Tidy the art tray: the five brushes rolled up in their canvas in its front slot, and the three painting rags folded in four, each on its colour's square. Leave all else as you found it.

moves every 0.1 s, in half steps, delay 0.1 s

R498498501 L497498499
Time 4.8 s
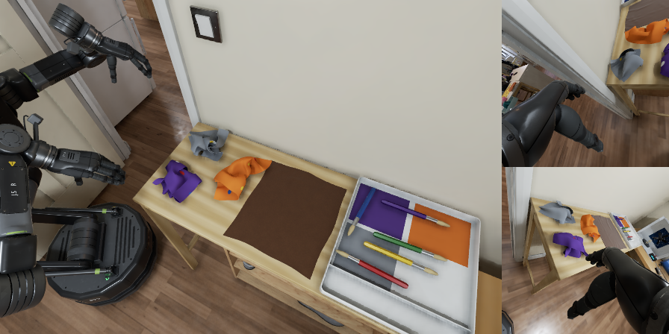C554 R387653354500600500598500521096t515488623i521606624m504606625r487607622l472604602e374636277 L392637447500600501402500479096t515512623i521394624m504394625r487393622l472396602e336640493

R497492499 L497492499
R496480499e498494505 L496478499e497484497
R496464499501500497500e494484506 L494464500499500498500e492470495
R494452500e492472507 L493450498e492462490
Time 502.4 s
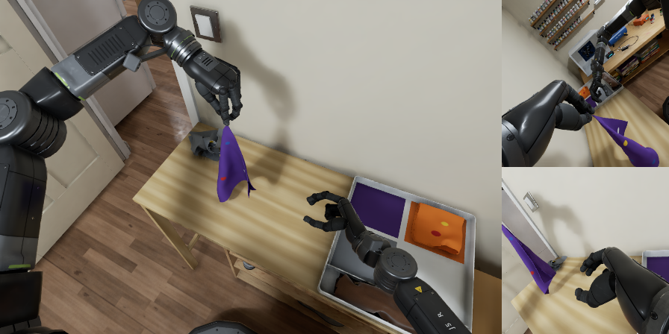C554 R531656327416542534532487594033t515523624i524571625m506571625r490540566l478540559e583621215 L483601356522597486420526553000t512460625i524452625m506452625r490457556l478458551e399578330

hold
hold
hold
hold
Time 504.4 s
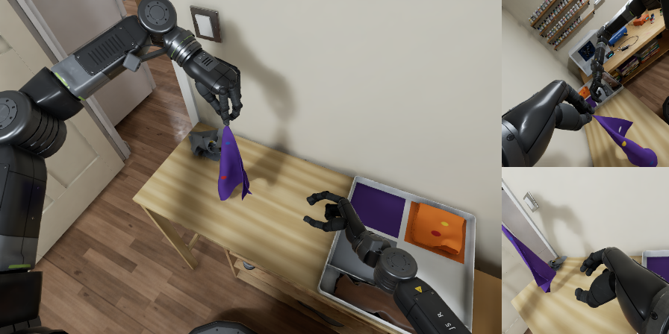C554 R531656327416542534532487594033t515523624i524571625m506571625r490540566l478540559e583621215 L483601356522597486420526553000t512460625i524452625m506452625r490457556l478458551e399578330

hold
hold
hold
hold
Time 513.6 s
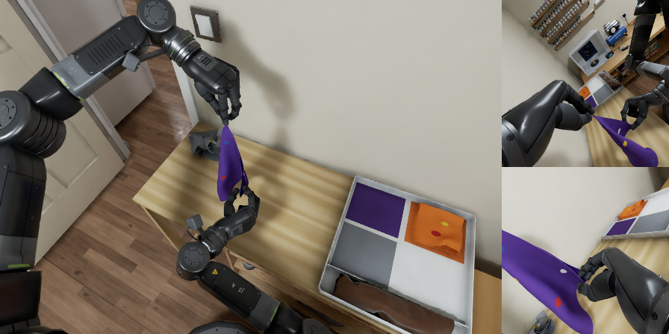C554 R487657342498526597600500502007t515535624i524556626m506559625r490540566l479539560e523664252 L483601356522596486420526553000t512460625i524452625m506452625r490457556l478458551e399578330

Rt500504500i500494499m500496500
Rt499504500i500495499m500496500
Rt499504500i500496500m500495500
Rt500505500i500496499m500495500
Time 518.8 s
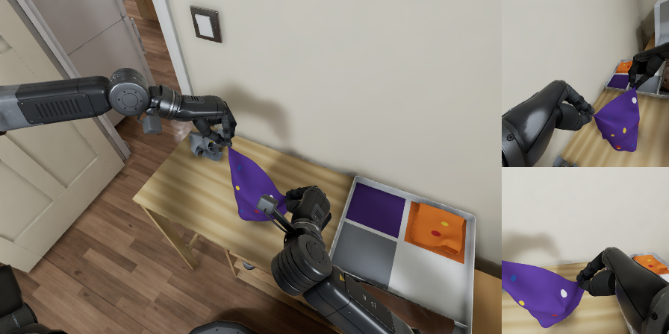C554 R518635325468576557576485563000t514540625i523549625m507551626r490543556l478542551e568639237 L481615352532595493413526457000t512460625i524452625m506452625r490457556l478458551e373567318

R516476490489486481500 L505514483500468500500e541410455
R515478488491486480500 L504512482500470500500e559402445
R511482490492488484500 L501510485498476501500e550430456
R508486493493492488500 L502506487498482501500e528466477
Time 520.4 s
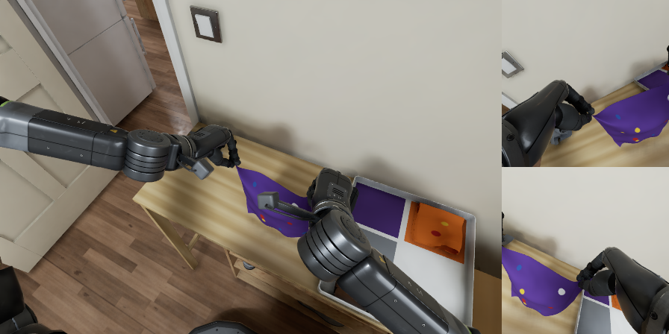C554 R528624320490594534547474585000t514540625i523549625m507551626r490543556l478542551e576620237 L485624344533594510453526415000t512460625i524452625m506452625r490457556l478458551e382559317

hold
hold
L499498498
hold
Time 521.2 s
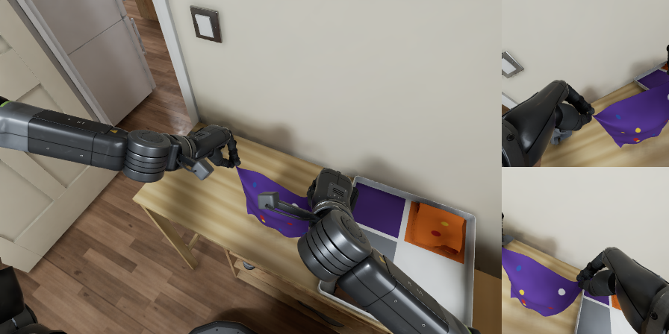C554 R528624320490594534547474584000t514540625i523549625m507551626r490543556l478542551e576620236 L485624344533594510453526415000t512460625i524452625m506452625r490457556l478458551e382559317

hold
hold
hold
hold
hold
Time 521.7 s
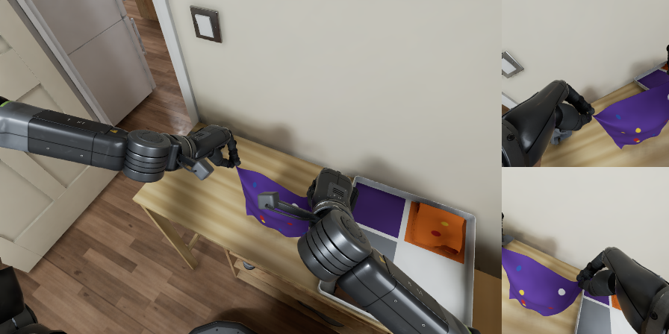C554 R528624320490594534547474584000t514540625i523549625m507551626r490543556l478542551e576620236 L485624344533594510453526415000t512460625i524452625m506452625r490457556l478458551e382559317

hold
R499498498499500498500
R503498503497500499500 L498496507499500503500e499504503
R508498510496500499500 L497496516498498505500e499508504
R511496513496500499500 L498498518e500510506
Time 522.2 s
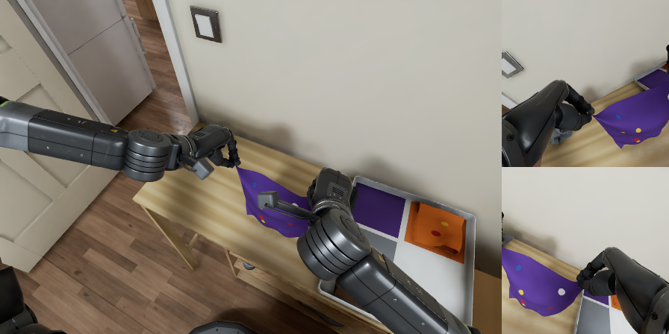C554 R528624320491594533547475585000t514540625i523549625m507551626r490543556l478542551e576619237 L485624345532594510453525415000t512460625i524452625m506452625r490457556l478458551e382559317

R509496514494500500500 L497498516499500503500e499508504
R509498512495502498500 L497498514498500505500e501504504
R507500508495502498500 L497498514498498505500e507500502
R503496503
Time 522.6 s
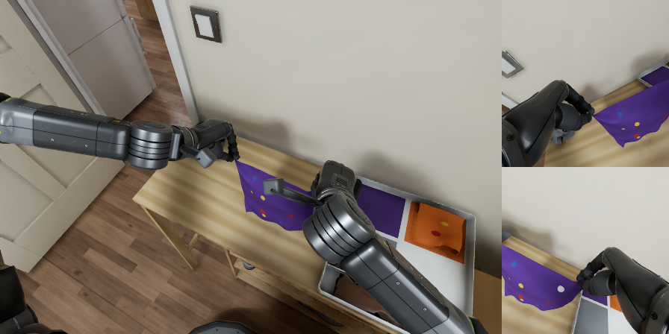C554 R530624323492595529547478585000t514540625i523549625m507551626r490543556l478542551e575618239 L484624349529595509453522415000t512460625i524452625m506452625r490457556l478458551e382561318

hold
hold
hold
hold
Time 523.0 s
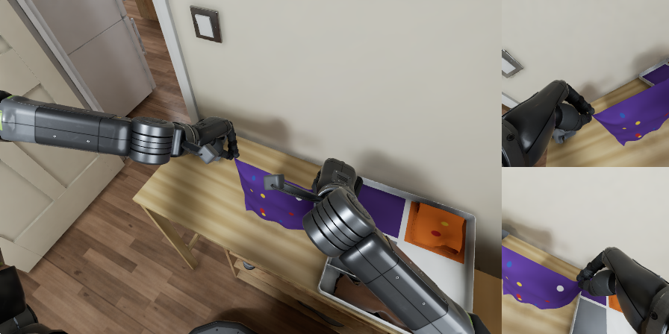C554 R531624324492596528547479586000t514540625i523549625m507551626r490543556l478542551e575618240 L484624350528596508453521414000t512460625i524452625m506452625r490457556l478458551e383560318

hold
hold
hold
hold
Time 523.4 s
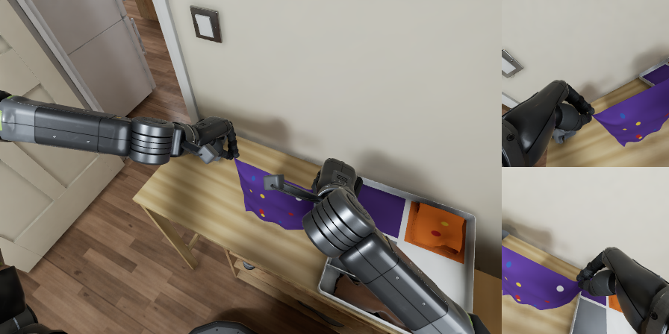C554 R531624324492596528547479586000t514540625i523549625m507551626r490543556l478542551e575618240 L484624350528596508453521414000t512460625i524452625m506452625r490457556l478458551e383560318

hold
L501498497
hold
hold
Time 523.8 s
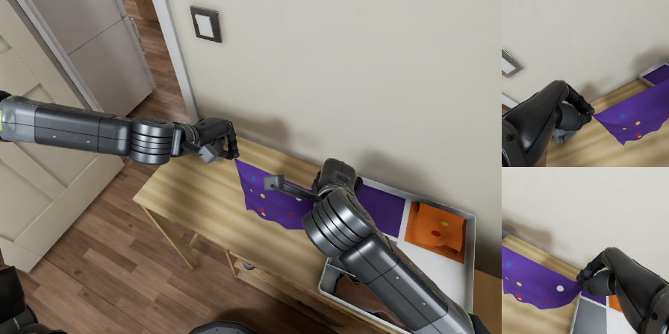C554 R531624324492596528547479586000t514540625i523549625m507551626r490543556l478542551e575618240 L484624350528596508453521414000t512460625i524452625m506452625r490457556l478458551e383560318

hold
R499498498
hold
hold
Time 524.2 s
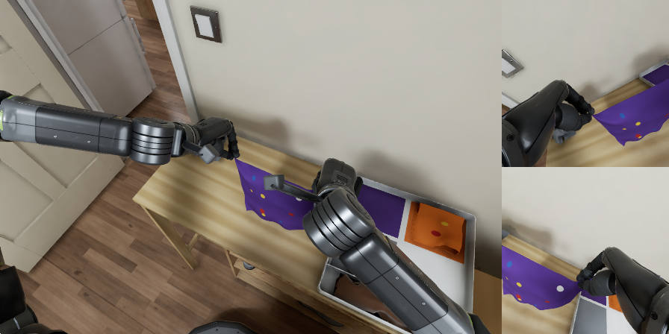C554 R531624324492596528547479586000t514540625i523549625m507551626r490543556l478542551e575618240 L484624350528596508453521414000t512460625i524452625m506452625r490457556l478458551e383560318

hold
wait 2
Le492526513
Le485550524
Le484556525
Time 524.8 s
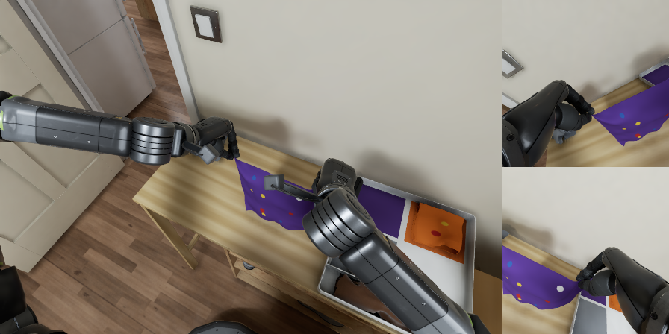C554 R531624324492596528547479586000t514540625i523549625m507551626r490543556l478542551e575618240 L484624350528596508453521414000t512460625i524452625m506452625r490457556l478458551e382562319

Le488552521
Le490554520
Le494554519
Le495552517
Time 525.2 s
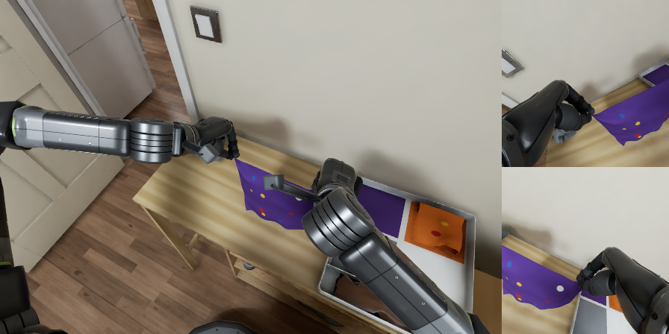C554 R531624324492596528547479586000t514540625i523549625m507551626r490543556l478542551e575618240 L484624350528596508453521414000t512460625i524452625m506452625r490457556l478458551e379574324

Le498538511
hold
hold
hold
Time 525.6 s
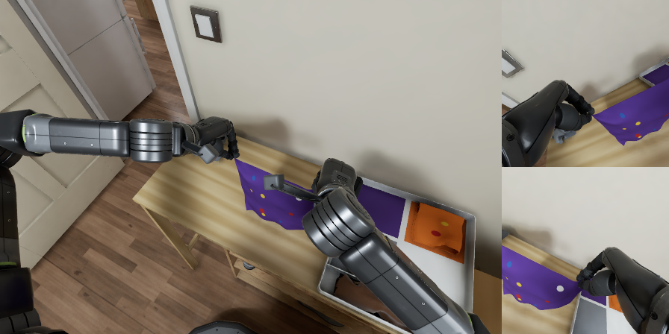C554 R531624324492596528547479586000t514540625i523549625m507551626r490543556l478542551e575618240 L484624350528596508453521414000t512460625i524452625m506452625r490457556l478458551e379582327

hold
hold
L499498498
hold
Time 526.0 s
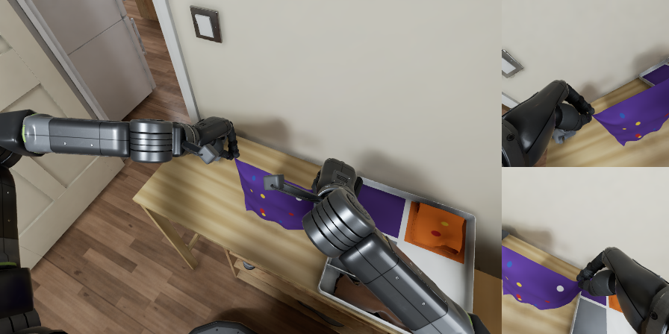C554 R531624324492596528547479586000t514540625i523549625m507551626r490543556l478542551e575618240 L484624350528596508453521414000t512460625i524452625m506452625r490457556l478458551e379582327

hold
L499496498
R499496498e503498501 Le500504500
Re504502505 L499496498e500510500
Re503510509 L499496496e500516500
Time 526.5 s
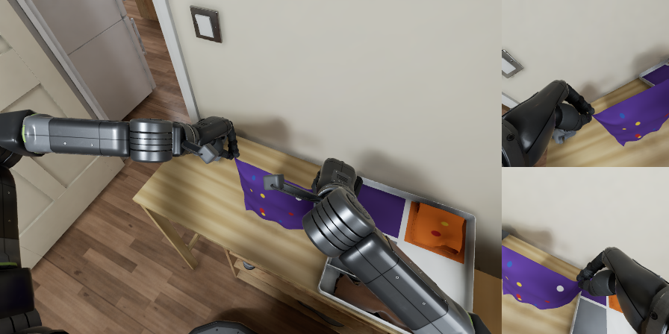C554 R531624324492596528547479586000t514540625i523549625m507551626r490543556l478542551e575617240 L484624350528596508453521414000t512460625i524452625m506452625r490457556l478458551e379582327

R499494498e502514512 Le500518500
Re501516515 Le501520502
Re502516516 Le503522501
Re502518518 Le503524501
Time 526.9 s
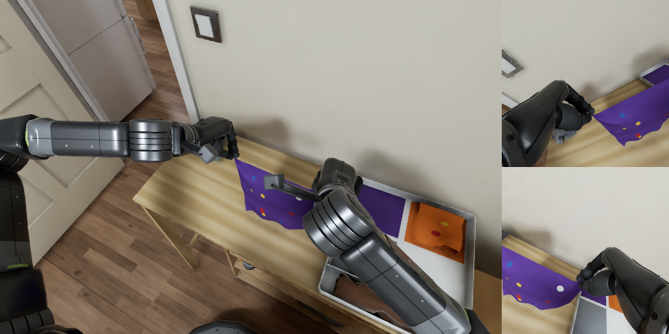C554 R531624324492596528547479586000t514540625i523549625m507551626r490543556l478542551e575620242 L484624350528596508453521414000t512460625i524452625m506452625r490457556l478458551e379586327

Re503520520 Le503528503
Re501520521 Le504528505
R501498497e500518519 Le504526505
Re502516516 L499498498e503524503
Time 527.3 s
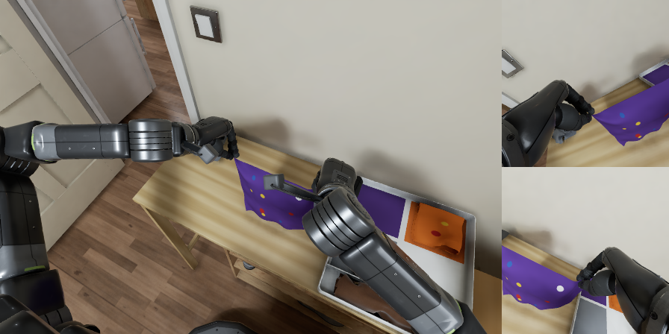C554 R531624324492596528547479586000t514540625i523549625m507551626r490543556l478542551e576624247 L484624350528596508453521414000t512460625i524452625m506452625r490457556l478458551e379592327

R499500496e502514516 Le503520503
Re500512513 Le505516502
R499498498 L501498497
Re501504502 Le503504501
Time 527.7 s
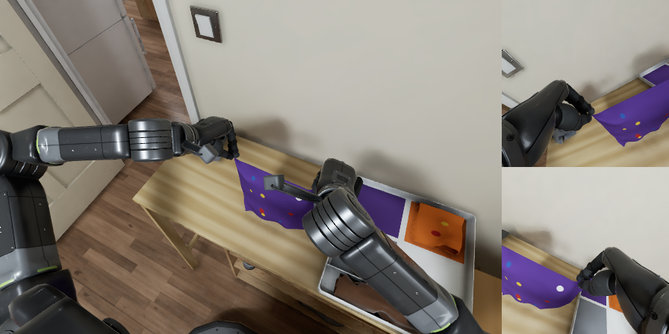C554 R531624324492596528547479586000t514540625i523549625m507551626r490543556l478542551e576627250 L484624350528596508453521414000t512460625i524452625m506452625r490457556l478458551e380596328

hold
hold
hold
L499500498
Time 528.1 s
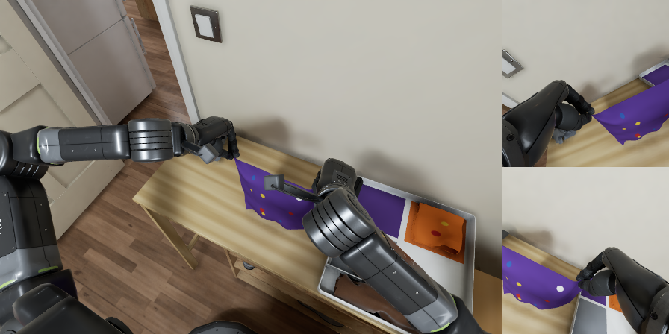C554 R531624324492596528547479586000t514540625i523549625m507551626r490543556l478542551e576628250 L484624350528596508453521414000t512460625i524452625m506452625r490457556l478458551e380596328

hold
hold
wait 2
R506496511 L506498511e506492498
R514496527502500499500 L511498526502500499500e509486497
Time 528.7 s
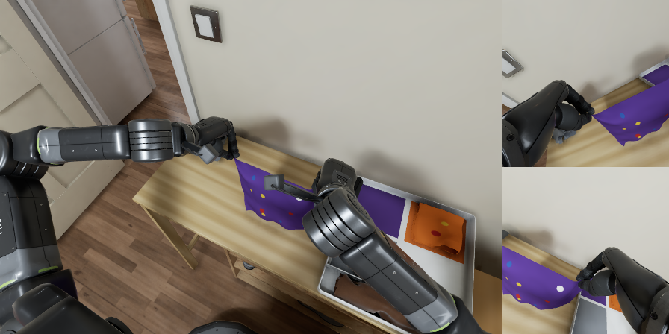C554 R531624324492596528547479586000t514540625i523549625m507551626r490543556l478542551e576628250 L484624350528596508453521414000t512460625i524452625m506452625r490457556l478458551e380597328

R522494543 L519496542
R525492551504500499500 L525496551504500499500
R525494553 L526498554e525488504
R525496553504500499500 L523496553504500499500e524486502
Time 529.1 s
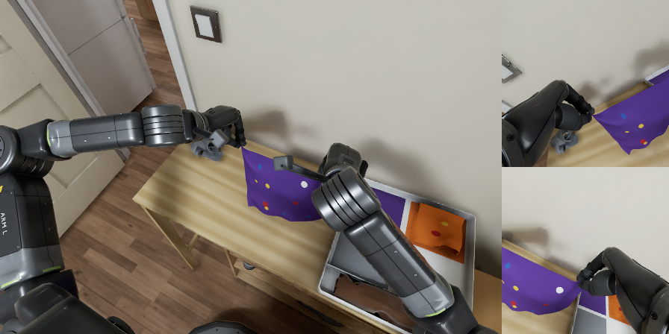C554 R536623334493595529547477585000t514540625i523549625m507551626r490543556l478542551e574628253 L488624360528595510453523415000t512460625i524452625m506452625r490457556l478458551e383595329

R525500551506500498500 L525496551505500496500
R527504550508500497500 L529502551505500496500
R529506551508500497500 L529504551508500497500
R530506549508500497500 L528508549508500497500
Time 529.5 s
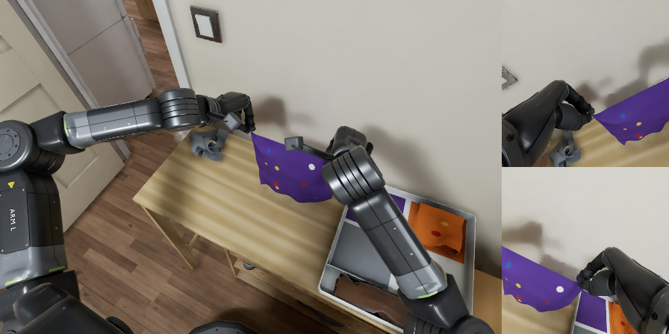C554 R542624346494594532547474585000t514540625i523549625m507551626r490543556l478542551e572628256 L494624372530595512453526415000t512460625i524452625m506452625r490457556l478458551e389593330

R526514542507500495500 L524516542507500495500
R517522530507500495500 L517520530507500495500
R500532500 L500528500
R485536469 L483532472
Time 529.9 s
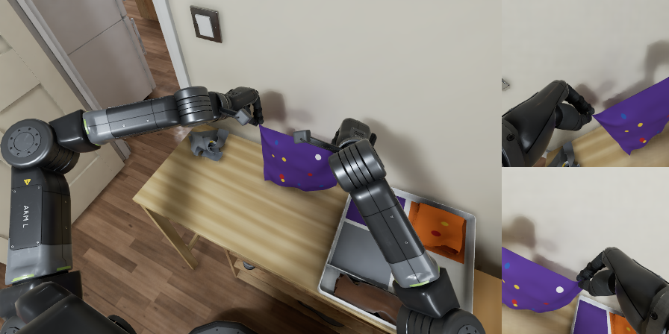C554 R546628355496593536546470584000t514540625i523548625m507551626r490543556l478542551e571631257 L499628381532593516454530417000t512460625i524452625m506452625r490457556l478458551e395595332

R477534453e520524472 L476534458e472498493
R474532452 L476534456
R475534454498500501500 L475534454498500501500
R476536456 L474536452
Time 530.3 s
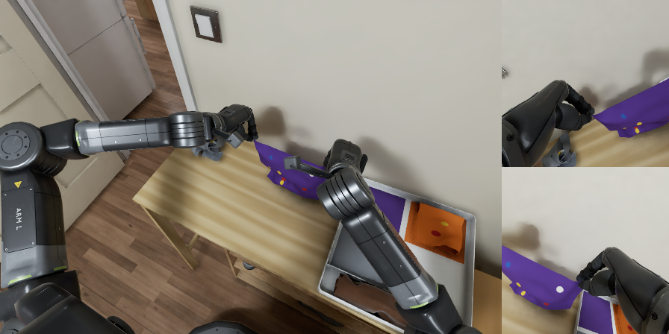C554 R542636346496593537546469583000t514540625i523548625m507551626r490543556l478542551e574636252 L494636372532593517454531417000t512460625i524452625m506452625r490457556l478458551e389596331

R476536456 L475534454
R475536454498500501500 L475534454498500501500e482496492
R475534454497500503500 L475534454e484494491
R475534454 L475532454499500503500
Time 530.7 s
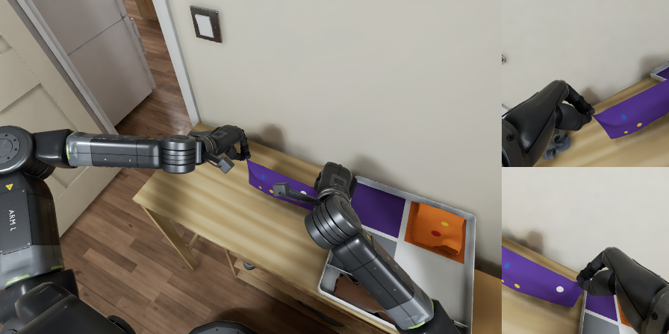C554 R536644336496593536546470584000t514540625i523548625m507551626r490543556l478542551e576641247 L489644362532593516454530416000t512460625i524452625m506452625r490457556l478458551e383597330

R473536454 L475536454497500503500
R473534454496500501500 L477534453496500501500e485500495
R475534454 L475534454496500501500e487494492
R477532453496498501500 L475532454
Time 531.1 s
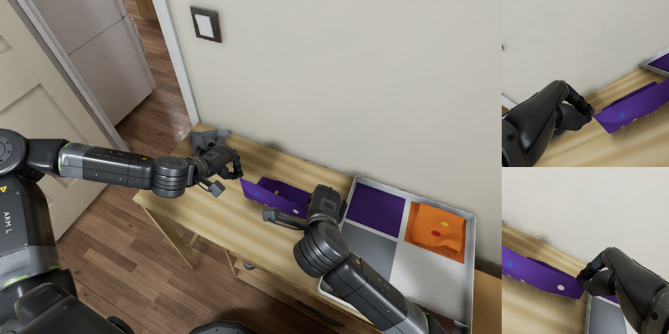C554 R531652326495594534547472584000t514540625i523548625m507551626r490543556l478542551e577646243 L483652352531594514454528416000t512460625i524452625m506452625r490457556l478458551e379598328

R475534454496498501500e504514482 L475534454497500503500
R476534456496500501500e503512484 L476536456497500503500
R475536454494500502500 L477536453495500504500e496502499
R477538453494500502500 L477538453495500504500e499494498
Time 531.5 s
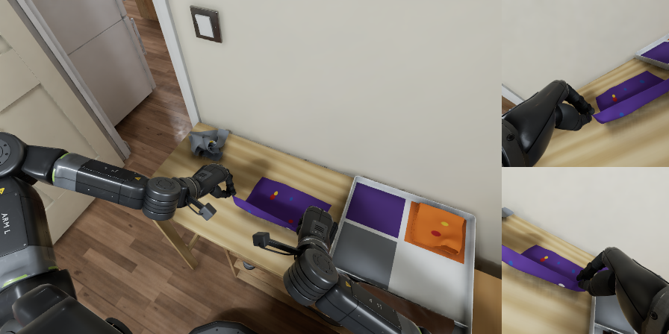C554 R525660317494595532546474585000t514540625i523548625m507551626r490543556l478542551e578650239 L478660343530595512454526415000t512460625i524452625m506452625r490457556l478458551e376599328

R480532456496500501500 L479532459496500501500
R482528462495500504500 L481530464494500502500
R483520472 L484522474
R489514483 L491514480
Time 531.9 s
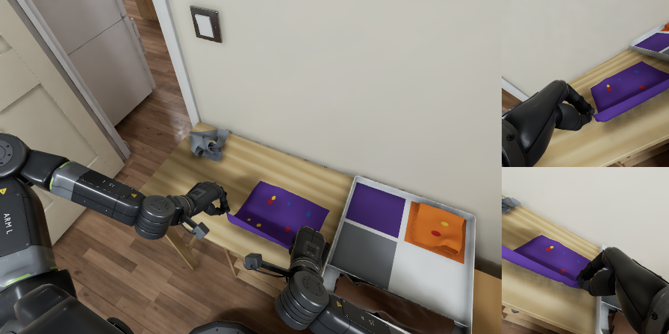C554 R521667308492595529547478585000t514540625i523549625m507551626r490543556l478542551e578654237 L474667334528596509453522414000t512460625i524452625m506452625r490457556l478458551e376600328

R495506491498500501500 L496506489499500503500
hold
R499498498
L499498498
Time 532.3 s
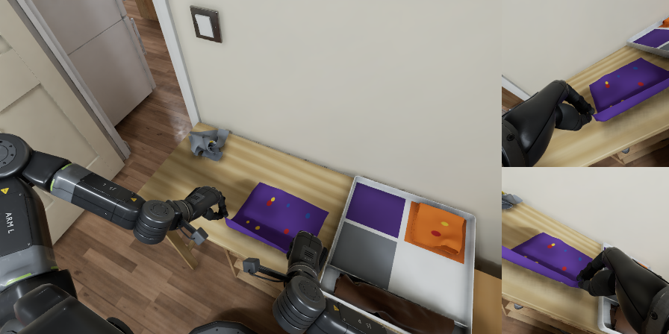C554 R520669306491596528547479586000t514540625i523549625m507551626r490543556l478542551e578655236 L473669333527596508453520414000t512460625i524452625m506452625r490457556l478458551e376601328

R500498500 L500498500
R506496506498500501500 L506494506
R514494516494500502500 L514490516499500498500
R522490526491500505500 L522488526497502499500
R526490531489498506500 L527486533496502499500
